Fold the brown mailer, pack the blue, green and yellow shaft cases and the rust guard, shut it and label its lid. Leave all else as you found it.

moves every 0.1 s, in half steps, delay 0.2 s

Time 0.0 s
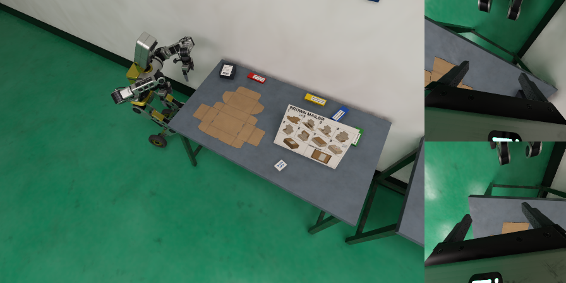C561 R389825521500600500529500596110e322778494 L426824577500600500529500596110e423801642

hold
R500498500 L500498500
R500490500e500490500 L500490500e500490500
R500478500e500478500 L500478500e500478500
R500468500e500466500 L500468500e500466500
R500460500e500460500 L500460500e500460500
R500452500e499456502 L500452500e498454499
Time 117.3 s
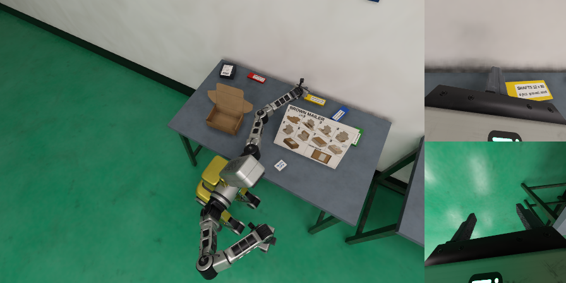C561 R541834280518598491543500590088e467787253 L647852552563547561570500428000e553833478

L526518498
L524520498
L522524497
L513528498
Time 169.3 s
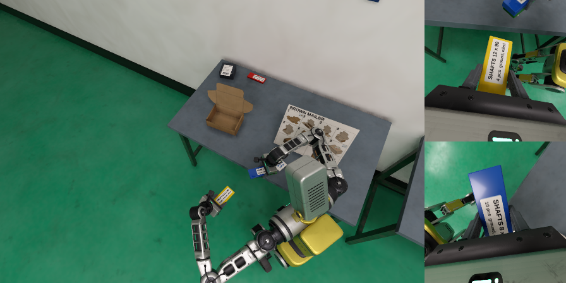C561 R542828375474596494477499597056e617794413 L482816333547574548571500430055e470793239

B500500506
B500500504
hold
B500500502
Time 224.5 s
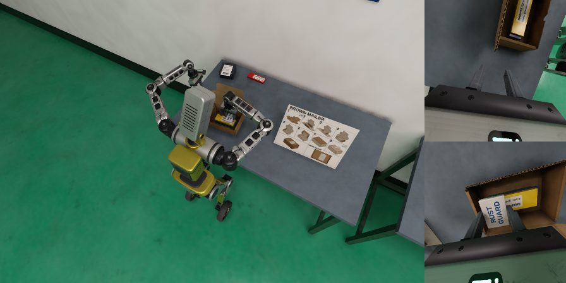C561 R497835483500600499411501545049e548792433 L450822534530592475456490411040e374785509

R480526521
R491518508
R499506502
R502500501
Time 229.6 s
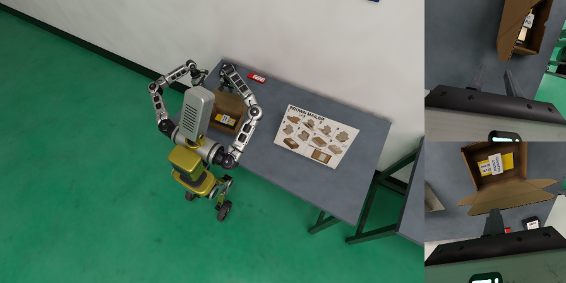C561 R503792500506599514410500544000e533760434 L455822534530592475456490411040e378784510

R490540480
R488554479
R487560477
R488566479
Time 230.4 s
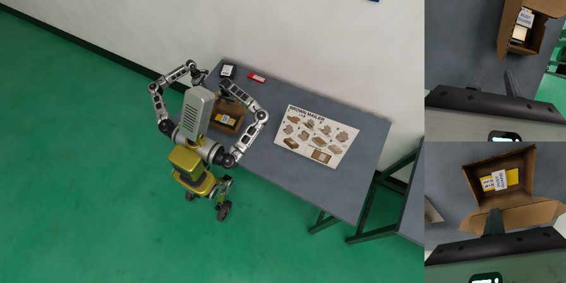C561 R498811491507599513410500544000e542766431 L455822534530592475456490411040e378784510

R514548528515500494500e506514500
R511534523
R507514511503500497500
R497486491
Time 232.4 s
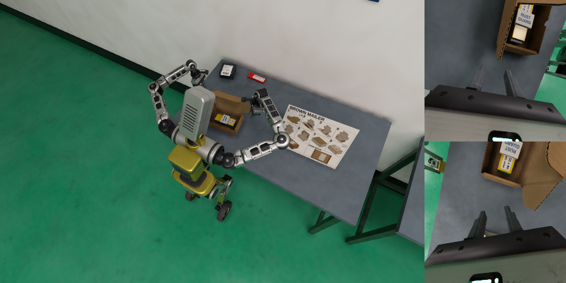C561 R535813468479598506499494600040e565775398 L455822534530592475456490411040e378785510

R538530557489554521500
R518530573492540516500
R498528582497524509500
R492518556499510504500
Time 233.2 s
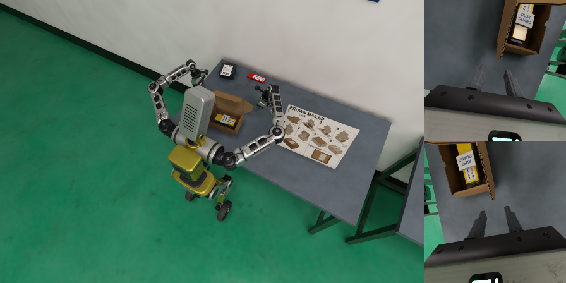C561 R544822489463592510544508589040e562782412 L455822534530592475456490411040e378785510

hold
hold
R476500515501498498496e491490514 L524500485504502499495
R452500530503496499484 L548500472507504498483
R446500530 L552500471
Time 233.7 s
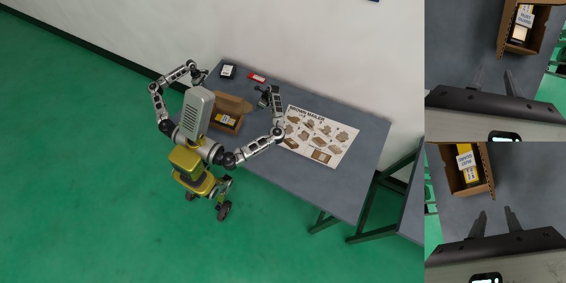C561 R544822489463592510544508589040e562782411 L455822534530592475456490411040e378785510

R457500521500498500485 L543500479501502498485
R475500513 L525500487
R492500506500500500492 L508500496500500500493
R500500500
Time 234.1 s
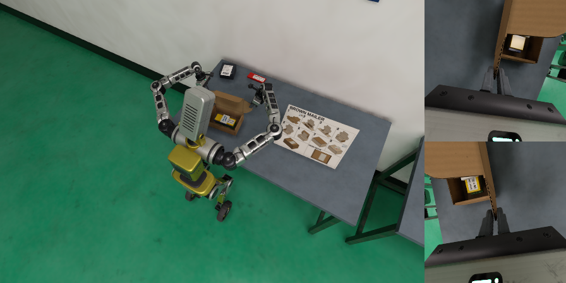C561 R534822494464593510542507590008e559780417 L465822528530593477454493411007e383784512

R498498499500502500500 L498500499500498500500
R497498495500510500500 L497500497500490500500
R494498492501522498500 L496500492502478501500
R490498486499540497500 L493498483501460503500
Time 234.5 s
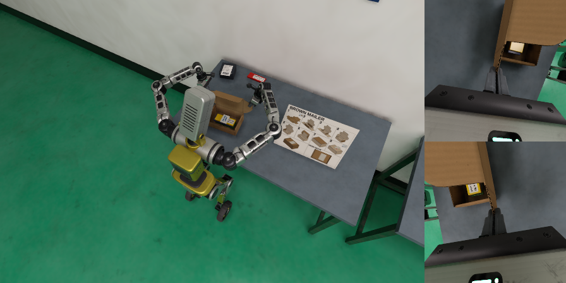C561 R533822495464593510543507590002e558780418 L466822528531593478455493411002e384784512

R485498482499558497500 L493498477501442504500
R481498481497568497500 L497498472501432504500
R477498482497574497500 L499498470501426504500e480480489
R475498485497574497500 L504498470501426504500
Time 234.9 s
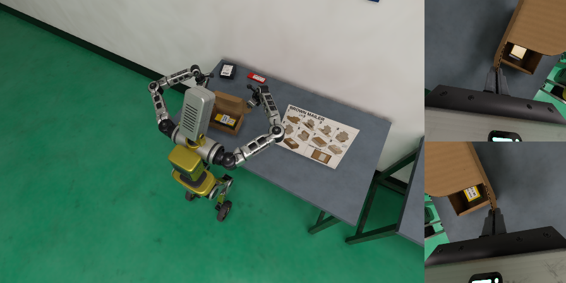C561 R531822492470593520567505574002e562778411 L465822525534593488482494402002e378783510

R477498488497566497500e490460492 L506498475501434504500
R485498493496538499500e491474501 L504498487499462504500
R499498496497506501520 L497498497497496501520
R516498489499476502500 L479500506498524499500
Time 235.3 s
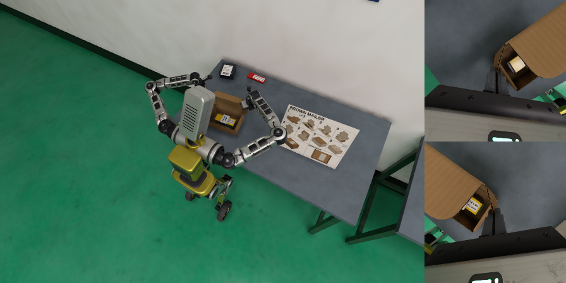C561 R526822489486594531595504531002e562771405 L465822519533594508534496406002e375779508

R534498475499456502526 L460498512498542499534
R555502468501442503500 L442500527499556497500
R568502474501434503532 L438500540499566497540
R563504502503434499500 L460502550504566499540
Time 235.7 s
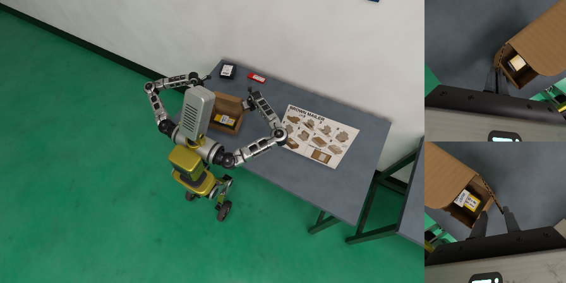C561 R529821486482594529591505542036e564773402 L461822519534594503522495403002e372781507

R546504532506436496500 L494504557509562499526
R531504553506442494500 L521504558511558499500
R519500557506450494500 L533502551509550499500e563490525
R508500539504470495500 L525502532506530500500
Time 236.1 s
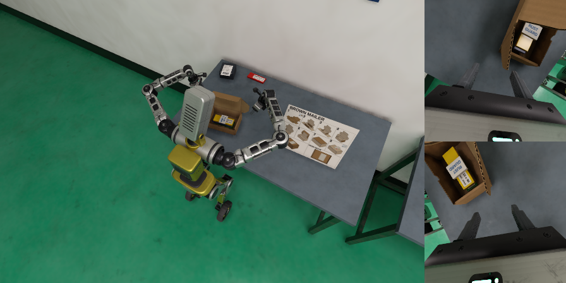C561 R542822486470594519561503579068e565779404 L453822529533594488475497403068e370784507

hold
hold
hold
hold
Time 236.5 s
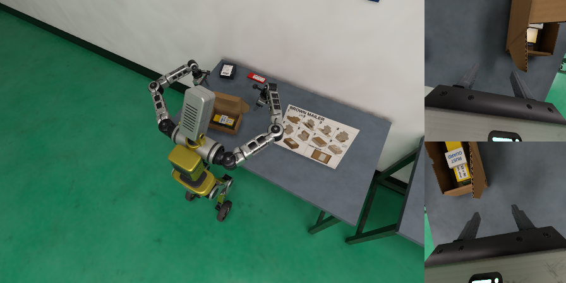C561 R544822494469594514541500591068e560780414 L458822537530594485453501412068e379783510

hold
hold
R486500516501492498500 L484500492500492500500
R474502533501486498500 L472500484500486500500
R470502528500490500500 L482502484499490497500
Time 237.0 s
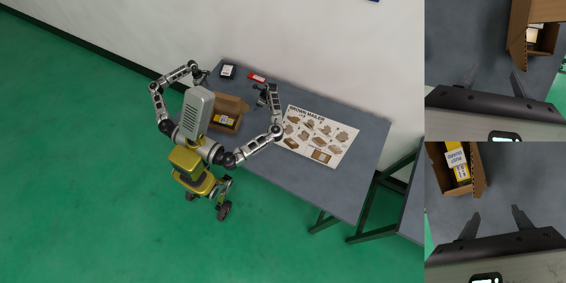C561 R544822494469594515541499591068e560780414 L458822537530594485453501412068e379783510

R477502511 L504502487
R482502502 L517500487
R480502497 L516500482
R471502486e507492485 L508502469
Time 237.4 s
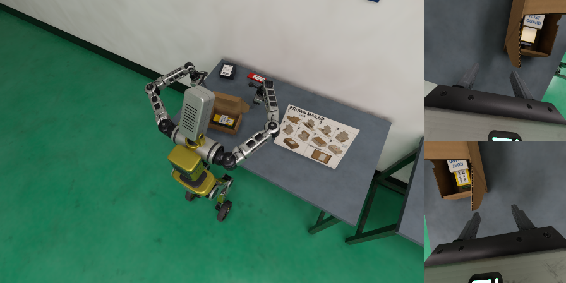C561 R539822499469594513535499594068e557780420 L455823534532594487459501409068e374784508

R465504473 L507504454
R456508468 L510506446
R455508472 L512508447
R470506483 L508506465
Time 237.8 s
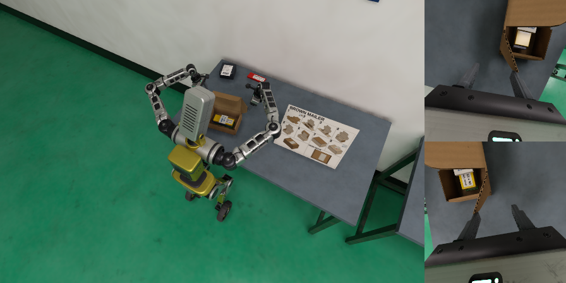C561 R534822496469594513535499594068e558779417 L457823527532594487459501409068e373784508

R487502494
hold
hold
hold
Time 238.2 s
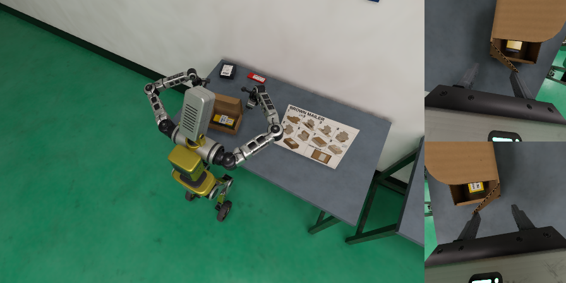C561 R527824492469594513535499594068e560779414 L458824520532594487459501409068e372784508

R480492504507480498500 L519492487507520498500
R460486507515458494500 L537486477514540496500
R450488511517450493500 L546486471517548493500e536486512
R452494511515454494500 L542492474515546492500e532490511
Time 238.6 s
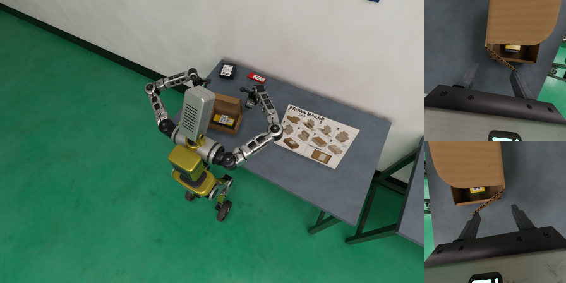C561 R524823492469594513525495597068e560779415 L461823518532594487450505413068e373784508

R458496511512460496500 L537494479513540494500e528494510
R466498506512468496500 L527498482510532495500e523494506
R473508487509476497500 L511508472508524496500e506502502
R477518469504484499500 L496520461505516497500
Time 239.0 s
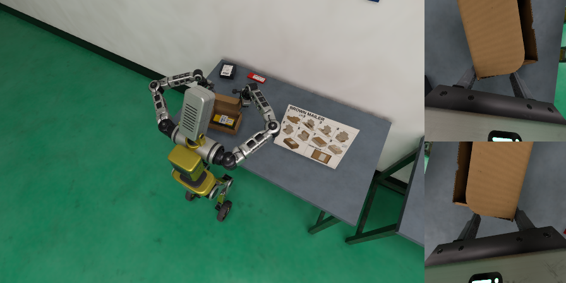C561 R515821494469594513493484598068e557778420 L469821513531594487426516435068e381782511

R478532459502492501500 L486534455
R482544458 L481546456500502500500
R487552464 L483554463
R489554471 L487556470
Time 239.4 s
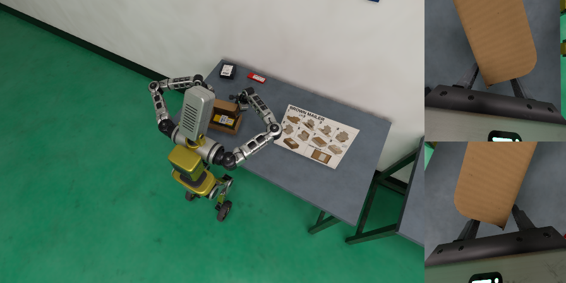C561 R510826488469594513482480596069e559780417 L468826505532594488420520443069e380783511

R494550479 L490556480
R498542487e504510493 L492550487
R511508493 L496530494
R525466494500500500500 L496514499499502502500
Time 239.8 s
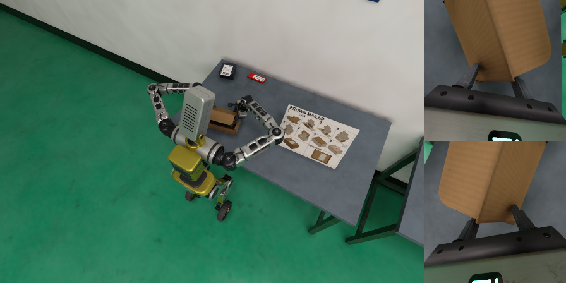C561 R508837482469594513482480596069e562785413 L466837500533594488420520443069e376787510

R526434486504492499500 L496508505502510501500
R517428470505480497500 L497504509506520500500
R498446451510468495500 L496502511508524501500
R482474433513460494460 L496502511509526499500e498492499
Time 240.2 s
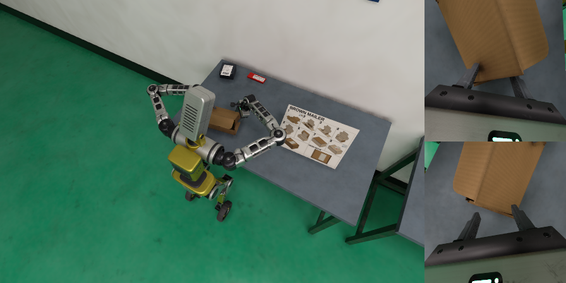C561 R513829479468594514478479595068e563783409 L465839499533594487417522448069e375789509

R475492424515456494460 L496502511509526499500e498494499
R471498423515456494460 L497502509509526499500
R466502425513456494472 L497502509507526498500
R458506435513456494500 L497502509507524498500
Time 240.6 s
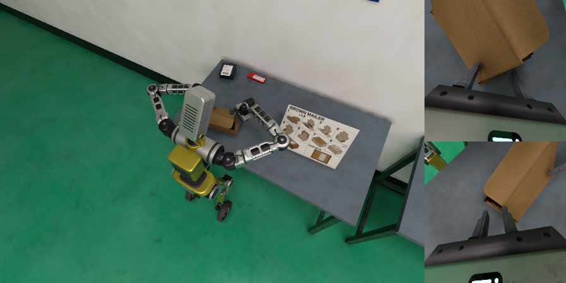C561 R509823465468594514450471582028e566781400 L464839502532594487409526467069e375788509

R444512464515454494500e496498511 L498502506505516497500
R432518496515454494500e488496547
R425520521513456494500e480496573
R431520530512460496500
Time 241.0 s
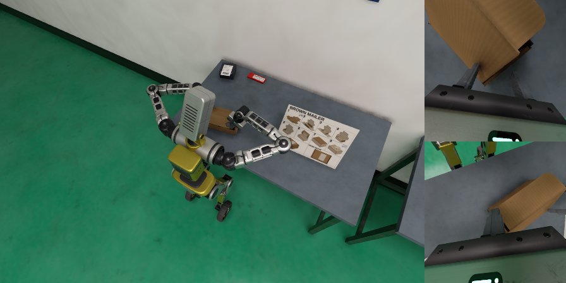C561 R499825454469594514425467557000e568782395 L464839503532594487406530481069e374789509

R459514522509474499500
hold
R500500500
hold
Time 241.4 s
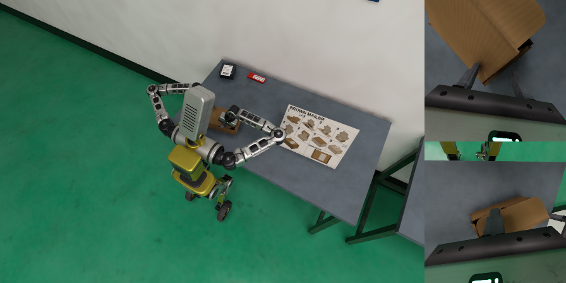C561 R487828459468594513413465535000e563782409 L464839503532594487406530481069e374789509

hold
hold
R508514520
R517526537
R514534534499500497500 L499504497
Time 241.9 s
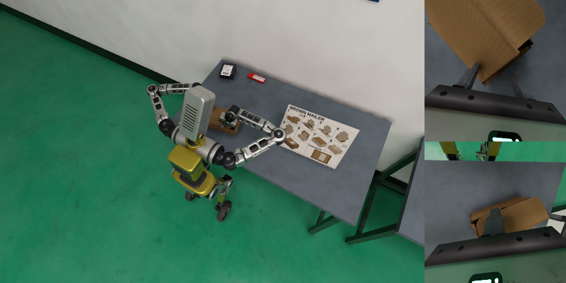C561 R487828459468594513413465535000e563782409 L464839503532594487406530481068e374789509

R509536524 L499506497
R508534522 L497506495
R509530522 L497508495
R506528513 L498512493
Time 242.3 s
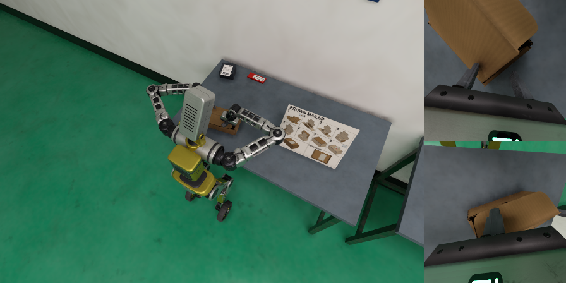C561 R490835465469594513413466535000e562786412 L464840503532594487406530481069e374789509

R501526503 L497516491
R499522496 L497518491
R496514492 L497520491
R492494478 L497522491
